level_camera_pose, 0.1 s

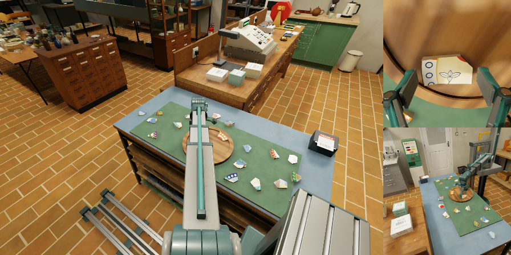R 36 752 747, 0 100 0, -8 0 -100, 82. Base. Camera 1601, 0 68 74, 100 0 0
R509688437500600500492500400082 B500500500

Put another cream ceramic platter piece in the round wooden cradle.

R509691437
